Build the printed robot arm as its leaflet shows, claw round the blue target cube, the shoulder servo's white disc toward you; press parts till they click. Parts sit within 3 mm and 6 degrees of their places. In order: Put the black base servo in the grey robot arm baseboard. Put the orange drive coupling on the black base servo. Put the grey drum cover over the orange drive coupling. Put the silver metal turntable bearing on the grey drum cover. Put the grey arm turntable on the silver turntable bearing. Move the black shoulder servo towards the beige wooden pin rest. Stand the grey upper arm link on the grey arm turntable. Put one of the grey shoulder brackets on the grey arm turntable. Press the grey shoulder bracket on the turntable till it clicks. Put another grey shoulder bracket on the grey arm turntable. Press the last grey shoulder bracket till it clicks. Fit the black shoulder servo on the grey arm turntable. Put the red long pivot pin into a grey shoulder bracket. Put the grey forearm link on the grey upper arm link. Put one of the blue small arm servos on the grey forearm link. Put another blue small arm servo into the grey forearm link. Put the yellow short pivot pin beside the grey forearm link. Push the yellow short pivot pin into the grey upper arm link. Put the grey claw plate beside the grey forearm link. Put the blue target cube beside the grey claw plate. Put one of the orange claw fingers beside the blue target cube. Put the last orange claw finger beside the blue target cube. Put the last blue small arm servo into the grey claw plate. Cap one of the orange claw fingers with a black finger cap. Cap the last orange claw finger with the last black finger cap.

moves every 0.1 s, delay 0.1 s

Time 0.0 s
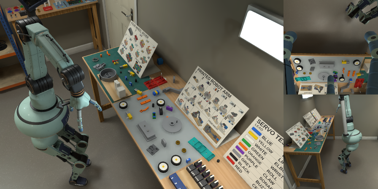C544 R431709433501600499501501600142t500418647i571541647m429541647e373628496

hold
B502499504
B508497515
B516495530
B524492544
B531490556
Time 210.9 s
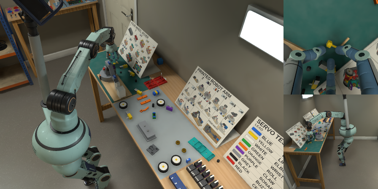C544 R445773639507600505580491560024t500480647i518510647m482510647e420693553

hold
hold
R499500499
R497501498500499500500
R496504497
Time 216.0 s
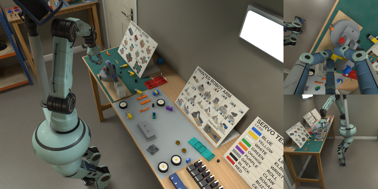C544 R424742583509599507587488548007t500495645i514507646m486507646e410635504

R505513502
R504505502
Rt500504497m511495494
hold
hold
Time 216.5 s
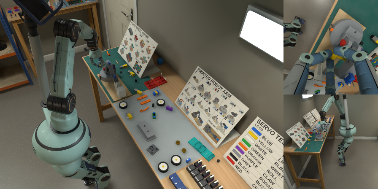C544 R426747584509599507587489548007t500495645i514507646m486506646e411637508

R501500501500500499500
R503500502
R504500502500500499500
R504500502
R503499502
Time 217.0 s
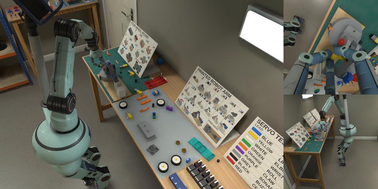C544 R427747584510599507587488548007t500495645i514507646m487506646e411637508

R503499502
R502500501
hold
hold
hold
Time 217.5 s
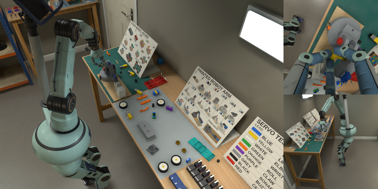C544 R428747585510599507587488548007t500495645i514506646m487506646e411637509

R501500501t500504498i490495494m510496495
R503500502500500501500
R504500502
R505500502500500501500
R505500502
R505500503
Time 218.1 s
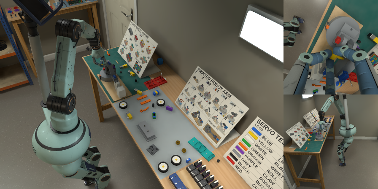C544 R430747586509599507587489548007t500494645i514506645m486506646e412638510

hold
R501500501
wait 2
Rt500502499i495498498m505498498
Rt500499500i499500500m501500500
Rt500498500i502501500m498501500
Rt500496500i503502500m497502500
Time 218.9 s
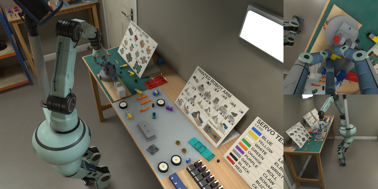C544 R431747587509599507587489548009t500494645i514506646m486506646e413638510

Rt500487500i507505500m493505500
Rt500488501i507506500m493505500
Rt500490501i503503501m498503500
Ri499500501
hold
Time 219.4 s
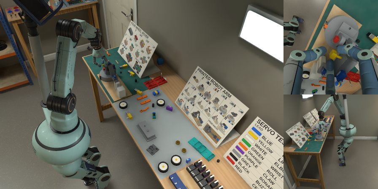C544 R431747587509599507587489548029t500481646i521511646m479511646e413638510

hold
Ri499500500
hold
R498500499
R495500497
R491500495
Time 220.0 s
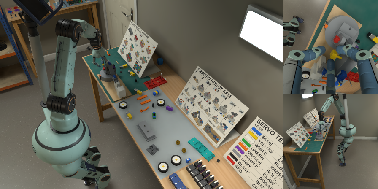C544 R430747586509599507587489548027t500479646i519511647m481511646e413638510

R487499494
R486499497
R488500504
R492501508
R495500509
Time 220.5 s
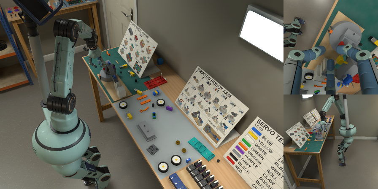C544 R424747586509599507587489548027t500479646i519511647m481511646e410637509

R496500506
hold
hold
hold
R501500501
R503500501
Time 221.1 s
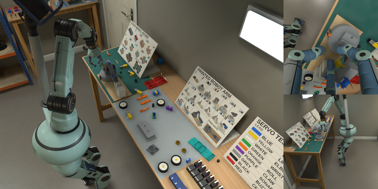C544 R423747588509599507587489548027t500479646i519511647m481511646e410638511

R504500502
R504500502
R504500502
R504500502
R504500503m501501501
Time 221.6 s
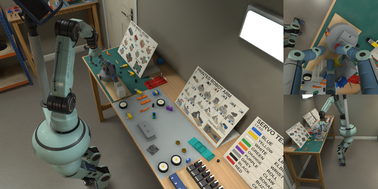C544 R425747589509599507587489548027t500479646i519511647m481510646e411638512

R504500503
R505500503
R505500503
R503500502
hold
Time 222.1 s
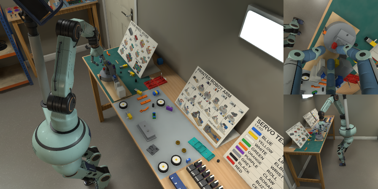C544 R427746590509599507587489548027t500479646i519511647m482511647e411639513

hold
R495500497
R491498494
R490490494
R491482495
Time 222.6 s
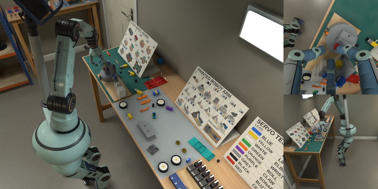C544 R425746589509599507587489548027t500479646i519511647m482511647e411639512

R495482497
R498487499
R500494501
hold
R500500500
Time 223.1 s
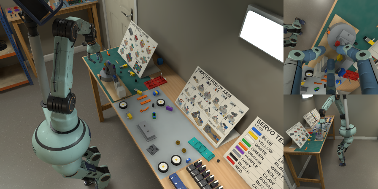C544 R423739588509599507587489548027t500479646i519511647m482511647e409636508

hold
Rt500499500m499500500
Rt500491503i507504502m492504502
Rt500472506i524514505m475514505
Rt500454504i541524503m459524503
Rt500454498i544526498m456525498
Rt500465494i531518495m469518495
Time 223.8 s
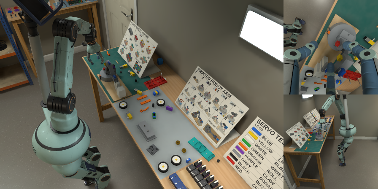C544 R423739588509599507587489548077t500452653i540523652m460523652e409636508

Rm484509495
hold
hold
hold
R502496497t500507500i495497499m506497499
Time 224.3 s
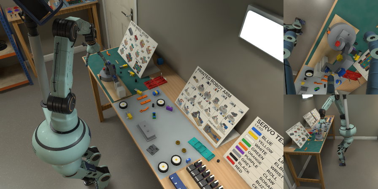C544 R423739588509599507587489548142t500418647i570540647m430541647e409636508

R505492492t500513500i491495500m510494500
R512493481500498500500t500512500i491495500m509494500
R519497469500496500500t500509500i491495500m509494500
R527503458499492500500t500506500i491495500m509495500
R531509452498488500500t500505500i491495500m509495500
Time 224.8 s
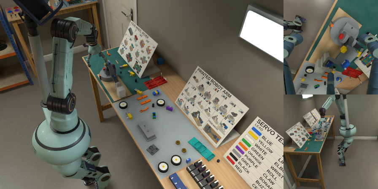C544 R428737580509599507586489550122t500431647i560535647m440534647e410633500

R534512447498484500500t500505500i491495500m509495500
R534512447497481499500t500507500i491495500m509495500
R535513446497480499500t500508500i491495500m509495500
R535513446497479499500t500508500i491494500m510495500
R534513446497479500500t500508500i490494498m510494497
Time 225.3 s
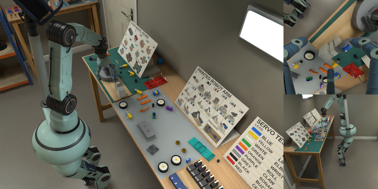C544 R445743552507600506566491574094t500441647i546527647m454527647e411629485

R534513446497479500500t500508500i490494494m510494493
R535513446497479499500t500508500i489494490m510494489
R535513446497480499500t500509498i495498494m504497494
R535513446497480499500t500512492i497498494m504498494
R536513447497479499500t500512489i498499495
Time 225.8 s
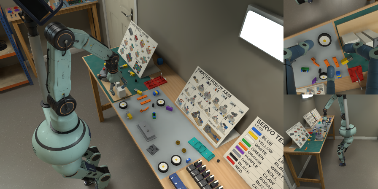C544 R463750522505600505533494594063t500454647i531518639m469518638e412628478

R536514446497479499500t500509492i499499499m502499499
R536514445497479500500t500504501i495497498m505497497
R535513445497479500500t500499500i499500499m500500499
R535513446498479500500t500501498i500500499m499500500
R536514446498479499500t500501498i498499498m502499499
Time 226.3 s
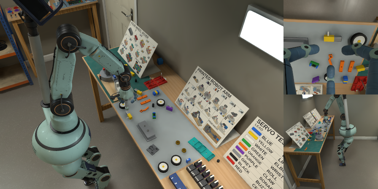C544 R481757492503600503495497600049t500466639i527516635m473516634e422630477

R535514446497479499500t500499499i501500499m499500500
R535513446497479500500t500500499i500500499m500500499
R536514445498479500500t500501497i502501500m498501500
R536514445498480500500
R535514446498480500500
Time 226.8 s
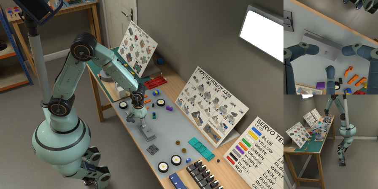C544 R500764463502600502457499590050t500466635i528516634m472516634e440638470

R534514449498484500500
R531515453499488500500
R525516462499493500500
R519517472499496499500
R512515484
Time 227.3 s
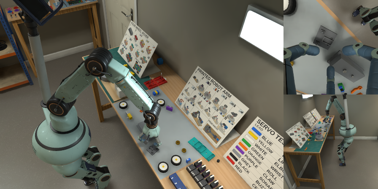C544 R515772437500600501435499576050t500467634i529517634m471516634e456649457

R506511493
R502506498
hold
R500500500
hold
